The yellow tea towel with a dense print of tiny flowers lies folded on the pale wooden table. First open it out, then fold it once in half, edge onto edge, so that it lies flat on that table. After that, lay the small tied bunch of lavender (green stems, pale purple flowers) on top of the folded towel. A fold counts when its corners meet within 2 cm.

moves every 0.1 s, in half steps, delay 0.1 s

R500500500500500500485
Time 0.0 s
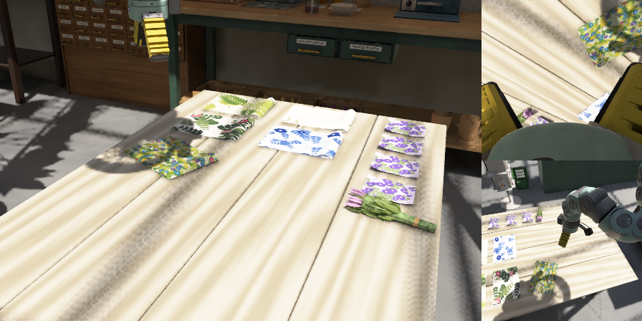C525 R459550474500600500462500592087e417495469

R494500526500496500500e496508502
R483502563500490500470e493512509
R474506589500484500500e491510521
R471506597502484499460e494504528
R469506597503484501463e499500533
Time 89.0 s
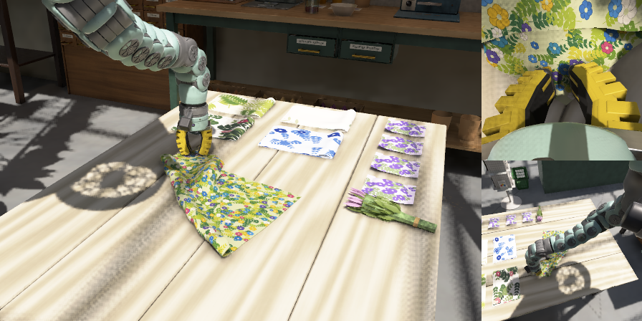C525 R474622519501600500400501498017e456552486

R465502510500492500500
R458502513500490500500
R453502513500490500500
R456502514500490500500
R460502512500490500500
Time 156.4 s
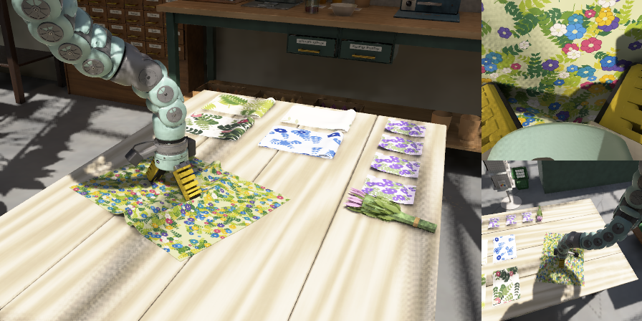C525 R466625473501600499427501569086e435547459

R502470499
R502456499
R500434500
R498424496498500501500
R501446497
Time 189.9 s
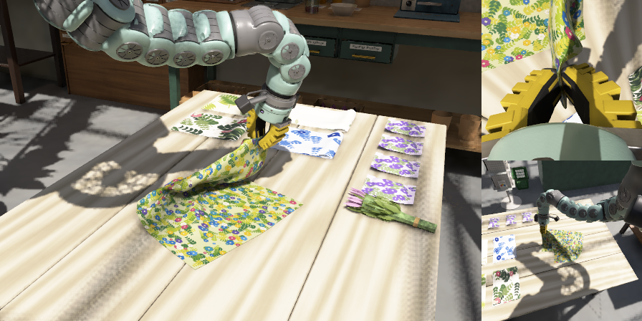C525 R515597474478594525431467565002e487539451

R546548455514504486500
R546554459516504481500
R539558464514506477500
R530560473513506473500
R521554483510506472500
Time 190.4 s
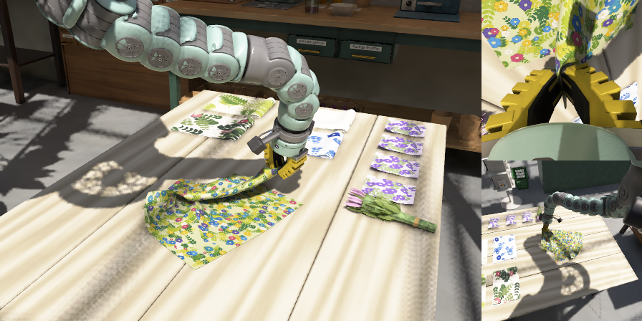C525 R524611465496593536428472563002e490545438

R514546488507506475540
R508528494505504485500
R504508498
R504496498
R502494499
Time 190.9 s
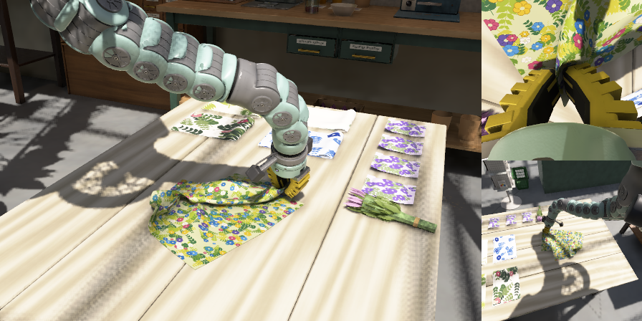C525 R525616464505592539427476564018e486550437

R505492496
R505490496
R508488492
R511482489
R516468487
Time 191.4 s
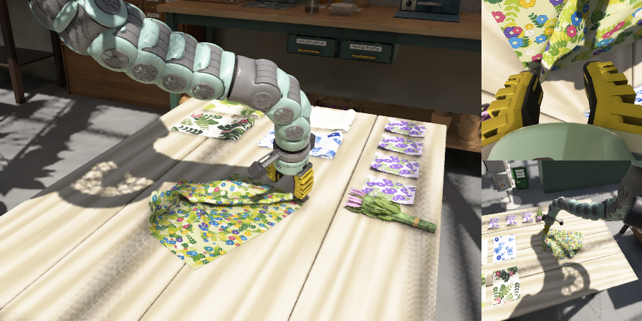C525 R527613462505592539427477564042e486549436

R516452487
R514438488
R508436492
R503458497
R502484499
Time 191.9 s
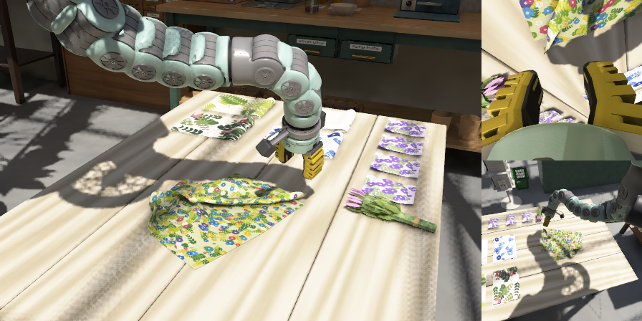C525 R530599459505592539427477564042e486545439

hold
hold
R500498500
R500490500e501486497
R500474500e501470497
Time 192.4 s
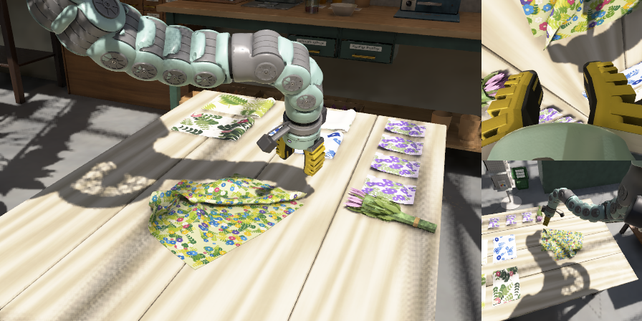C525 R530598459505592539427477564042e486544439

R502456499e500458500
R500448500e500454504
R500448500e499452503
R501454502e502452499
R500468500e500460496
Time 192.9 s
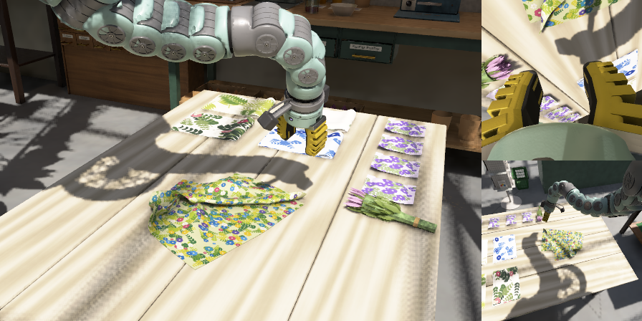C525 R530586459505592539427477564042e486532439

Re502478495
hold
R500500500
hold
hold
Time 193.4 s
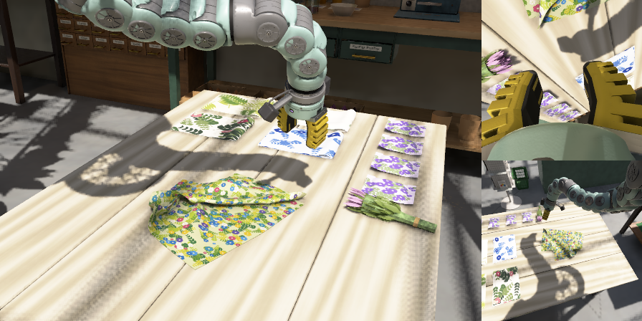C525 R530584459505592539427477564042e487529438

R480512508493512503500
R458524513486526508500
R444534521482532509500
R446534516480532510500
R446532516480532510500
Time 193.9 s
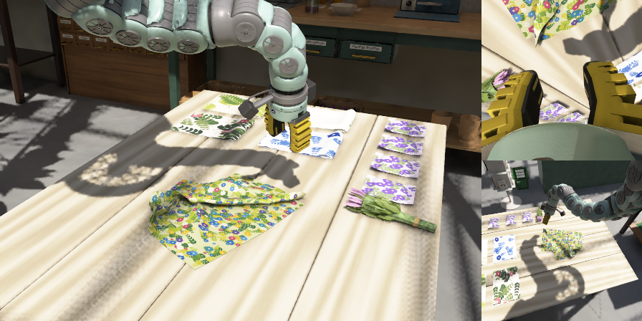C525 R520590463506596526445482581042e476534451

R446530516480532510500
R447532518480532510500
R449530517480532508503
R447530518480530508500
R449528517480530510500
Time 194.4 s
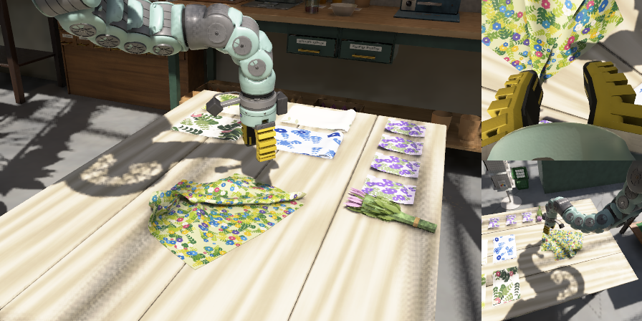C525 R508597467504599509468492595042e464538462

R449524519484532509500
R449522519488534507500
R447522520493536505500
R449520517497538503500
R449518517498538501500
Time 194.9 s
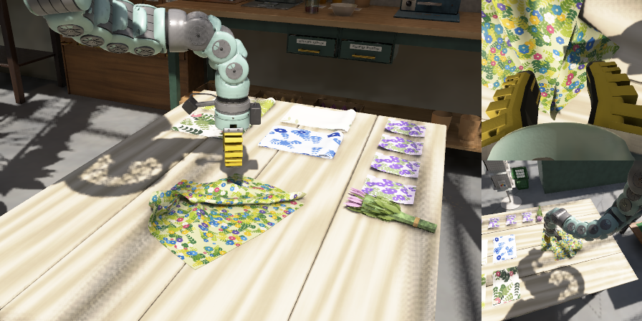C525 R495603472500600500499500600047e454540468

R449518517498538501500
R449516519500536500500
R451514518500538500500
R451516518498538501500
R457518516498536501500
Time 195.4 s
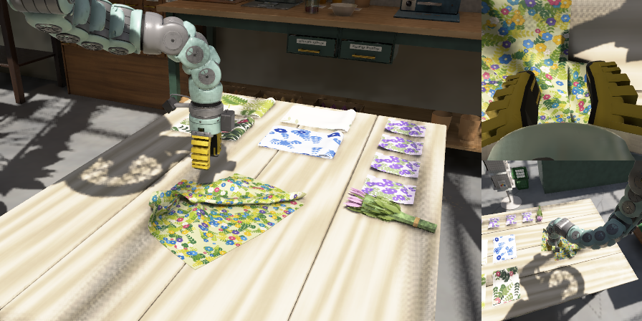C525 R482607477500600499532501595047e443540472

R461524516500530500500
R460532514500522500500
R468540511500512500500
R480540508
R489526505
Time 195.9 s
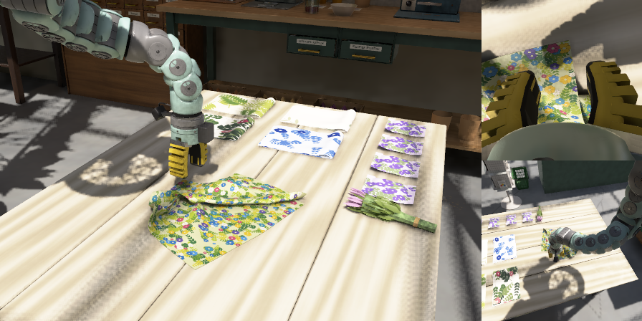C525 R473616480500600498548502588047e437544472

hold
R501500502
hold
hold
R498502501
R496504502501500502500
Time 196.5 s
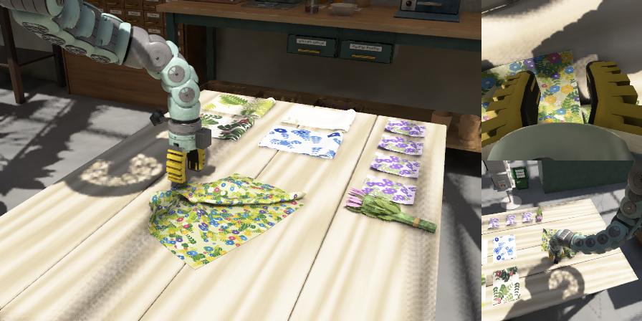C525 R473617480500600498547501588047e437544472

R496506500
R497506499499500503500
R497508499
R500510500
R500512500
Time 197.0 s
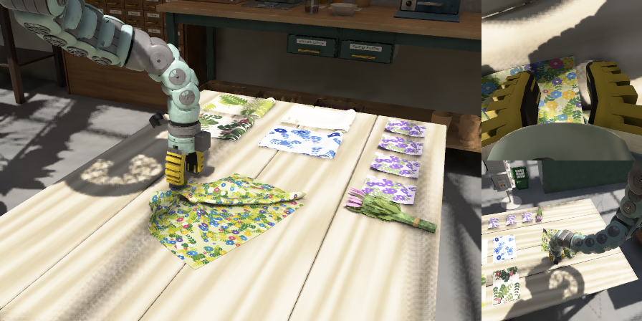C525 R472619480498600498547503588047e438546471

R500512500
R500510500
R498510501
R498510501
R498512501
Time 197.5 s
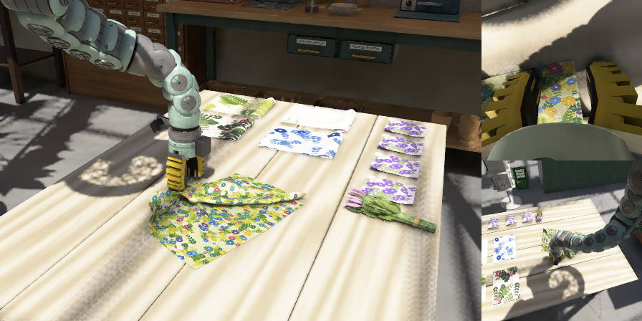C525 R472622480498600498548503588047e439547470

R500500500
hold
hold
hold
hold
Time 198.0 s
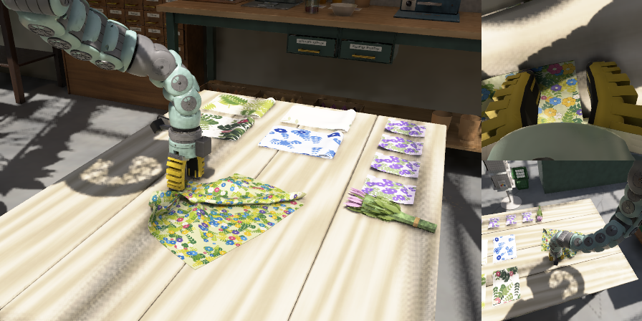C525 R472622480498600498548503588047e439547470

hold
R497502499
R497504497502500499460
R493504494
R492504490500500500500
R493504488
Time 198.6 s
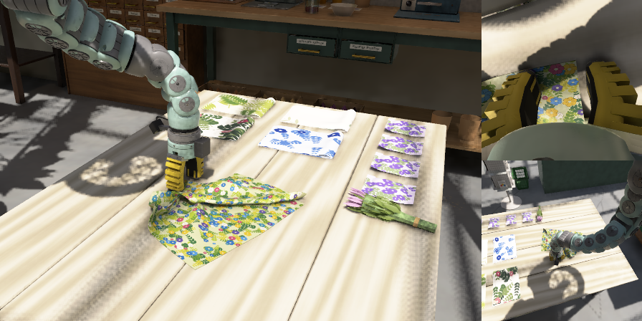C525 R471622479499600498548502588043e438547470

R492504486
R493506488
R495506489
R496506491
R494504492
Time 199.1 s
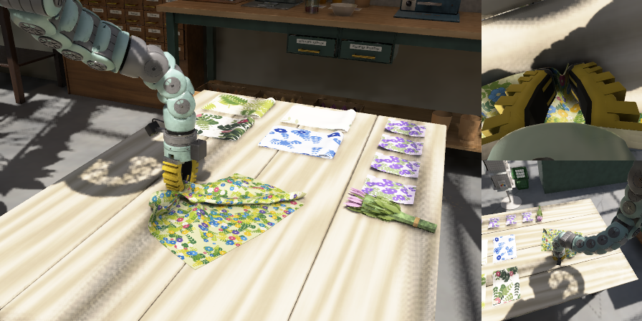C525 R470622476499600498548503588007e436547470

R495504493
R496504495
R496502495
R497502497500500500497
R499500498
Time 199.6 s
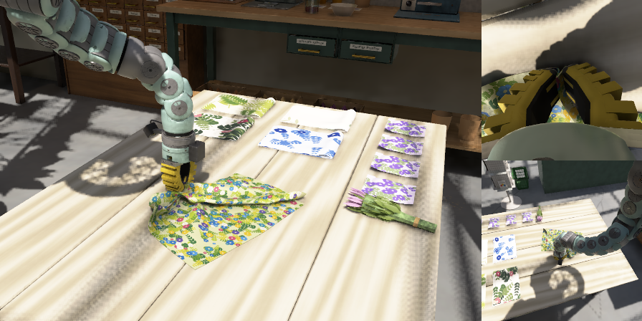C525 R469622475499600498548502588005e435547469

R499498498
R499496498
R500496500
R502494499
hold
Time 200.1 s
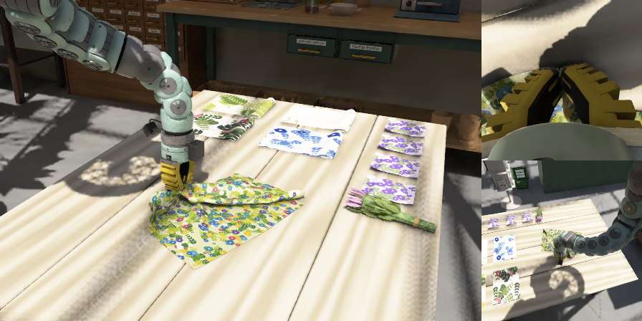C525 R469621475499600498548502588002e435547469

R500496500
hold
hold
hold
hold
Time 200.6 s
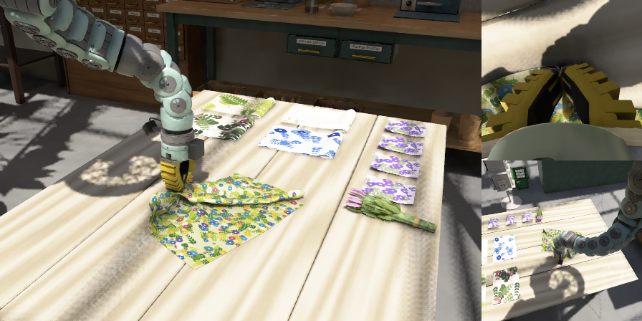C525 R469621475499600498548502588002e434547470

hold
hold
hold
hold
hold
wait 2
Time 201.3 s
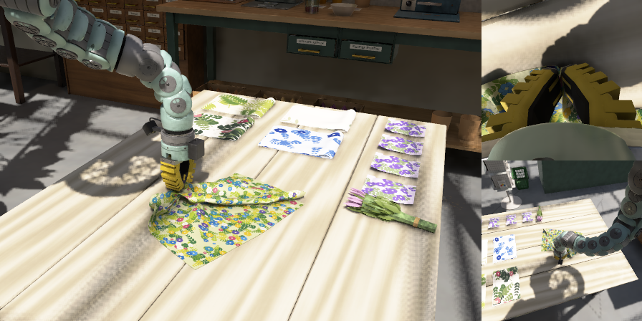C525 R469621475499600498548502588002e434547470

hold
R501488493501492502500
R505476485503482501500
R508464477503476501500
R508458473503470501500
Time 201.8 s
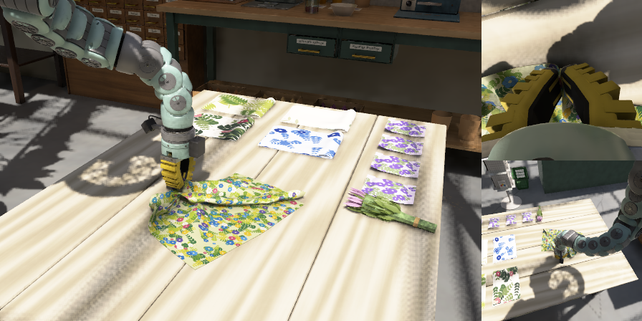C525 R470617473498600500541501591002e434545469

R507450471505466502500
R509448470505464502500
R509448470506464504500
R510452472506466504500
R508470482503478503500
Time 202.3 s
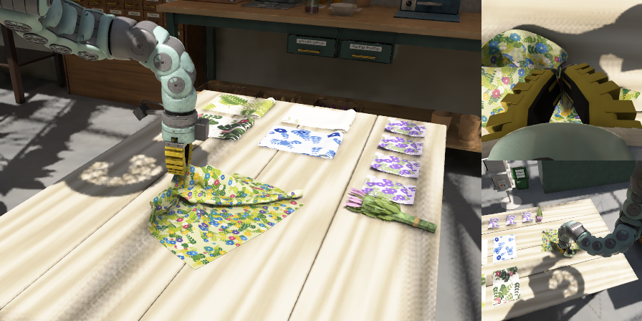C525 R471604466495600505512496599002e434541466

R504488494
hold
hold
hold
hold
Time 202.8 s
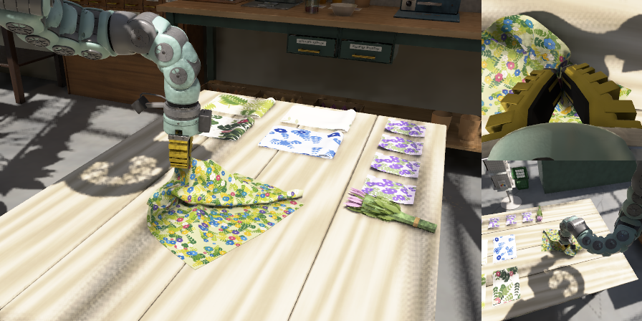C525 R472601465494600505506495600002e434541466

hold
hold
hold
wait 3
R504490472505486502500e510502487
R509480444510470504500e527502476
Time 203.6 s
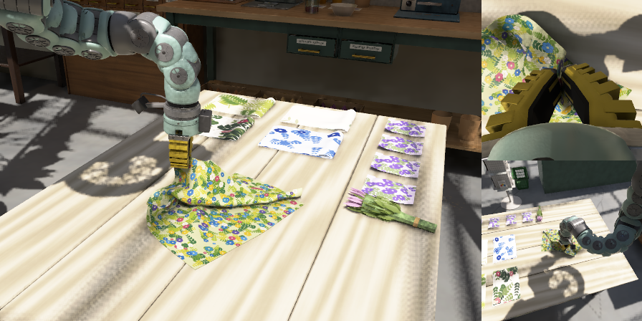C525 R472601463493600506503494600002e435541465

R513474427513464505500e541498472
R513476432514462507500e549496473
R511482433514462507500e554498469
R513488432516464507500e559498465
R511496433518464506500e565494464
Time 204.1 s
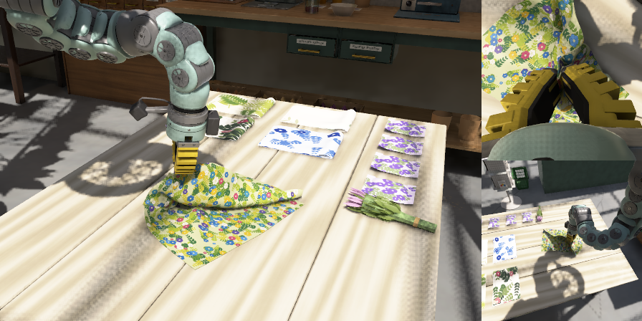C525 R475595445485598515472481594002e447541457

R515502431517464504500e568492461
R516506433517464504500e569494452
R513508438517466504500e558498448
R507506460512478502500e534500462
hold
